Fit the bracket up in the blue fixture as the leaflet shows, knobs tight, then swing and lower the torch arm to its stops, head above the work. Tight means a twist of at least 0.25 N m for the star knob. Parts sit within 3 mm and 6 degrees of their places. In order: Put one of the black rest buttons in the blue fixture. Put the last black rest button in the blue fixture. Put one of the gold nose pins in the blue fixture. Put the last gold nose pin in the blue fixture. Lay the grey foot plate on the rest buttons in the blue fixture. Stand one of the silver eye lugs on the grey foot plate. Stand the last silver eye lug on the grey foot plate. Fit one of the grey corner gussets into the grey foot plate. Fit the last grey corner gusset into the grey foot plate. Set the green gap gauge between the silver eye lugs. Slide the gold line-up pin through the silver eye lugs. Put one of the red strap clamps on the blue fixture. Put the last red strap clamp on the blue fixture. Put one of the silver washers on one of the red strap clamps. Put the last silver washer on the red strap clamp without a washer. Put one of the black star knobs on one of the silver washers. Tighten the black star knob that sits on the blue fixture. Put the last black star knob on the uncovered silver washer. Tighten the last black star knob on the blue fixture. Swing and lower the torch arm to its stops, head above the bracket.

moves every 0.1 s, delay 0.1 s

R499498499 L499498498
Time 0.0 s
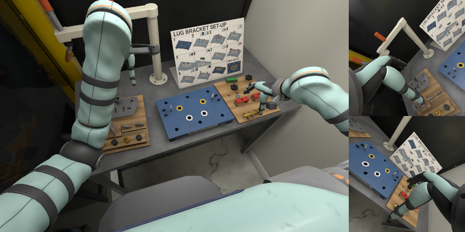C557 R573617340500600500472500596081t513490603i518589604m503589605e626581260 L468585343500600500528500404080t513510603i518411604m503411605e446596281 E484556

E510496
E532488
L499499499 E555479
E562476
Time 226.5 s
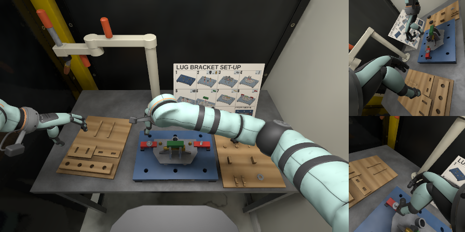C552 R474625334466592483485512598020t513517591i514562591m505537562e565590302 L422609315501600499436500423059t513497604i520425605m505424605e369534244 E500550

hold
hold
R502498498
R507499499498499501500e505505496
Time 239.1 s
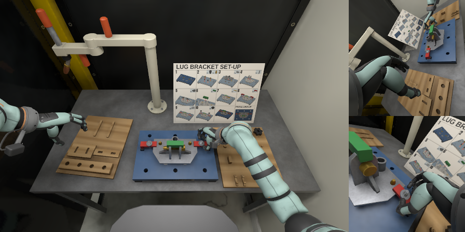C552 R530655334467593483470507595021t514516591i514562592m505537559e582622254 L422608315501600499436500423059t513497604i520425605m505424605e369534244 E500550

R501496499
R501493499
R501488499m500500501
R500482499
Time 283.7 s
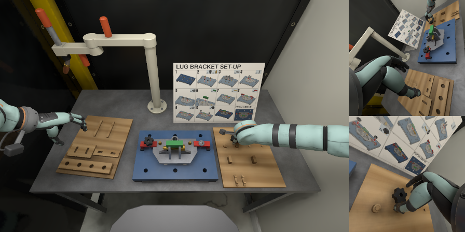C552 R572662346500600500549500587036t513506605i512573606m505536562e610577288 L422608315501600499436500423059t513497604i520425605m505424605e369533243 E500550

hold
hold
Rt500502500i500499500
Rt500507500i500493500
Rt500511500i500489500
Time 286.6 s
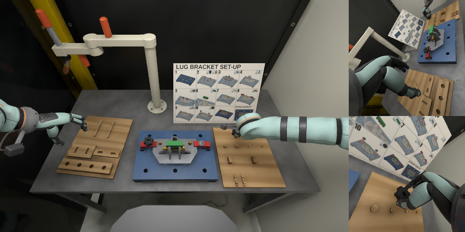C552 R568648345500600500543500590020t513517605i513561605m505537553e614569288 L422608315501600499436500423059t513497604i520425605m505424605e368533243 E500550

R453472486500475500500
R446485485500472500500
R444494485499471500500e484503515
R448500485499472501500e481504516
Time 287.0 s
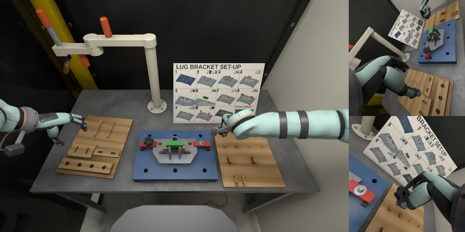C552 R547638339500600500507500600020t513517605i513561605m505537553e612565291 L422608315501600499436500423059t513497604i520425605m505424605e368534243 E500550

R454504486500476501500e483506513
R469507490500483501500
R484508494500490501500
R494506497
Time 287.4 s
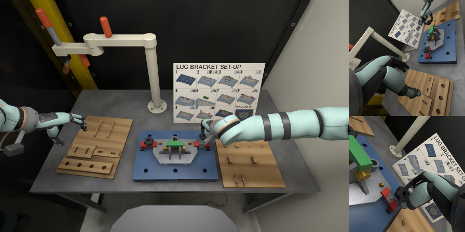C552 R531640334500600500476500597020t513517605i513561605m505537553e605568296 L422608315501600499436500423059t513497604i520425605m505424605e369534243 E500550

R499503499
R500501499
hold
hold
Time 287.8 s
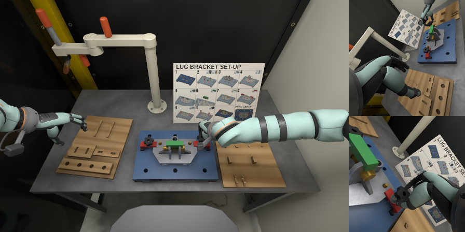C552 R529642334500600500474500597020t513517605i513561605m505537553e603570297 L422608315501600499436500423059t513497604i520425605m505424605e369534243 E500550

R501501499t502521494
R502503499
R502505499
R501507499
R501507499
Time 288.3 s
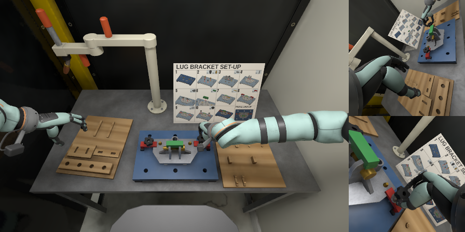C552 R530644334499600500474500597020t513517604i513561605m505537553e604571296 L422608315501600499436500423059t513497604i520425605m505424605e369534243 E500550

R501506499
R501504499
R501502499
hold
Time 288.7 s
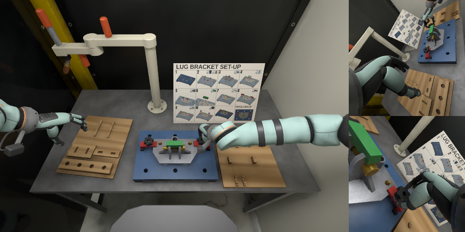C552 R530647334500600500474500597020t513517604i513561605m505537553e603573296 L422608315501600499436500423059t513497604i520425605m505424605e369534243 E500550

R500500499
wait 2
Rt501510498i501489498
Rt500501500i500500501
Rt500499500i500501500
Rt500499500i500501500
Rt500498500i500502499
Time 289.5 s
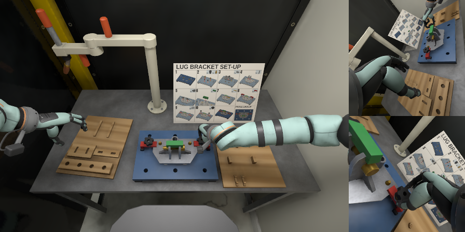C552 R530647334499600500474500597022t512515604i513562606m505537553e603573296 L422608315501600499436500423059t513497604i520425605m505424605e369534243 E500550

Rt500498500i500502500
Rt500492500i500509500m500499503
R501499499i500507500m500500505
Rt500495500m500500505
Rm500500505
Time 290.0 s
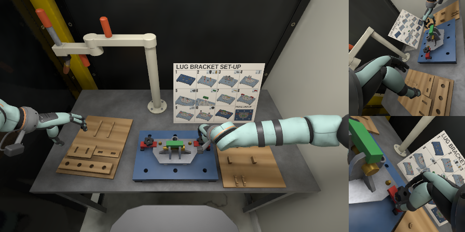C552 R530648334499600500474500597031t512509604i512569606m505537555e603573296 L422608315501600499436500423059t513497604i520425605m505424605e369534243 E500550

R502498496t500496500i500504500m500500505
R503497490t500493500i500507500
R506497488
R509499490m500500501
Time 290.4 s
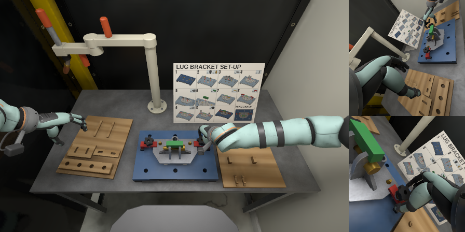C552 R530647332499600500474500597038t512505605i512574605m505537561e604573295 L422608315501600499436500423059t513497604i520425605m505424605e369534243 E500550

R512500490t501498500
R515499489e511494493
R513499485
R508499481i501494501
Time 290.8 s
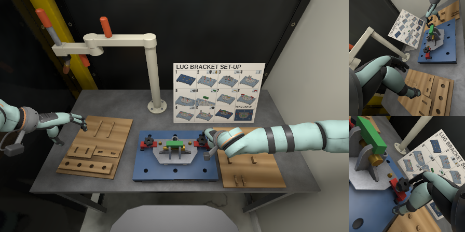C552 R535647328499600500474500597047t513501604i512583604m505537562e608572292 L422608315501600499436500423059t513497604i520425605m505424605e369534243 E500550

R499499479i502492501
R489499481500499500500i503491502
R482499488
R479499498
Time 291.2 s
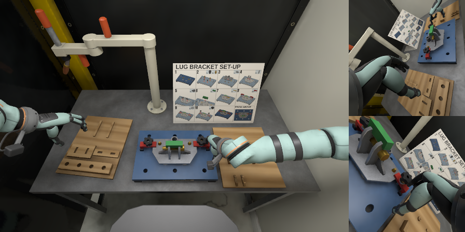C552 R535648321499600500475499597043t513500604i511575605m505537562e609574289 L422608315500600499436500423059t513497604i520425605m505424605e368533243 E500550

R480499507i503502500
R487499514i501503500
R497499518i501507499e492494509
R506499519i500509499
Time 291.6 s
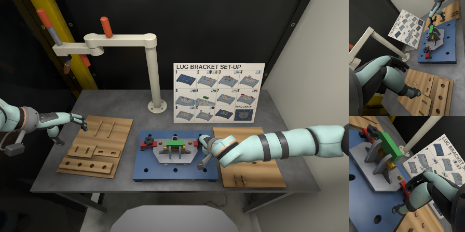C552 R528648323500600500474500596040t513501605i515569606m505537562e605577293 L422608315501600499436500423059t513497604i520425605m505424605e369534244 E500550

R515499515i498510499
R522499509i496508499
R522499499i495501499
R519499489i495497500
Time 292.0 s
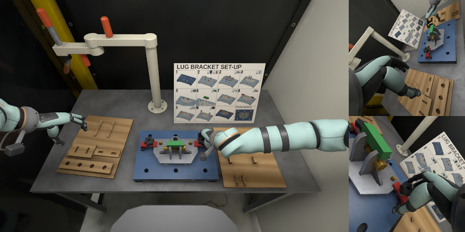C552 R533648329500600500473500596047t513501605i516583605m505537562e607573293 L422608315501600499436500423059t513497604i520425605m505424605e369534243 E500550

R511498482i497494500
R502498479i498492501
R493499481i501491502
R484499485i502492502e491508505
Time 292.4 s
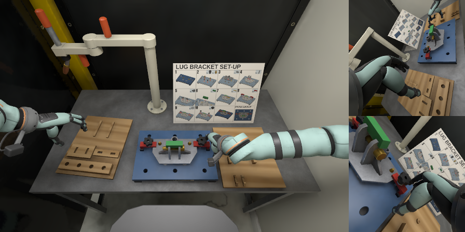C552 R537648323500600500474500597047t513500604i509583604m505537562e610573289 L422608315501600499436500423059t513497604i520425605m505424605e368533243 E500550

R478499493i503495501
R479499504
R484499513i503503500
R492499518i502507500
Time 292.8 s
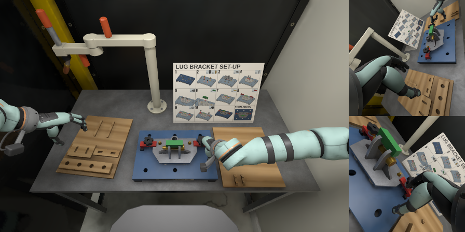C552 R530648321500600500474500597040t513500604i512569606m505537562e606577292 L422608315501600499436500423059t513497604i520425605m505424605e368534244 E500550

R503499519i501510500
R513499518i499512499
R520499512i497511499
R524499502i495505499
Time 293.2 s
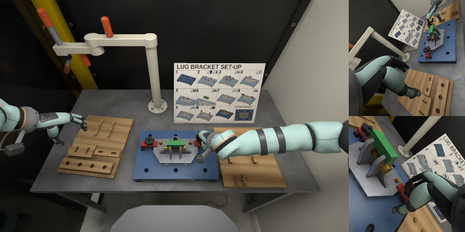C552 R530648328500600500473500596044t513501605i517577606m505537562e605575294 L422608315501600499436500423059t513497604i520425605m505424605e370534244 E500550

R521499491e513493492
R514499483i497496500
R504499480i498493501
R495499480i500490501
